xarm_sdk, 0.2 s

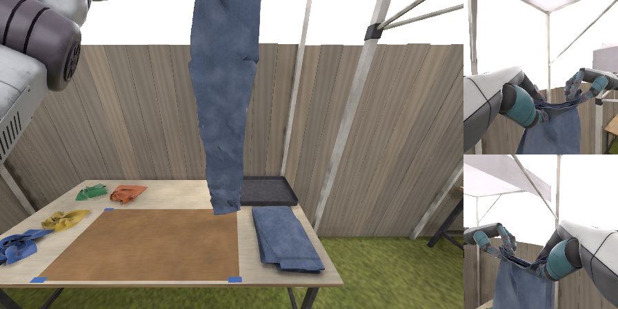R 807 -74 1919, 20 77 -61, 75 28 60, 1, tips 15 45 154, 26 64 155, 6 67 156. L 807 68 1918, 19 -77 -61, -76 28 -59, 1, tips 21 -44 154, 31 -65 155, 6 -64 155. Base. Head 0 24. Camera 128 0 1578, 91 0 -41, 0 -100 0
right.set_servo_cartesian([807.1, -73.5, 1919.1, 135.4, -31.6, 137.6])
right.set_gripper_position(5)
right.move_thumb(14.7, 44.5, 154.2)
right.move_index(25.6, 64.3, 155.1)
right.move_middle(6.1, 67.0, 156.2)
left.set_servo_cartesian([806.8, 67.6, 1918.2, -135.8, -31.8, -137.4])
left.set_gripper_position(5)
left.move_thumb(20.5, -43.6, 154.1)
left.move_index(31.0, -65.2, 155.5)
left.move_middle(5.9, -64.2, 155.0)
base.move(0.0, 0.0, 0.0)
head.move(-0.1, 24.1)

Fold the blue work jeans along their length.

right.set_servo_cartesian([805.6, -73.9, 1920.1, 135.5, -31.5, 137.5])
right.set_gripper_position(0)
right.move_thumb(24.4, 78.0, 141.9)
right.move_index(28.2, 44.8, 147.2)
right.move_middle(6.4, 56.1, 150.6)
left.set_servo_cartesian([805.0, 68.4, 1920.2, -135.7, -31.7, -137.4])
left.set_gripper_position(0)
left.move_thumb(24.8, -74.0, 142.9)
left.move_index(28.9, -46.8, 147.1)
left.move_middle(6.3, -55.3, 150.2)
base.move(-12.4, 33.1, 0.0)
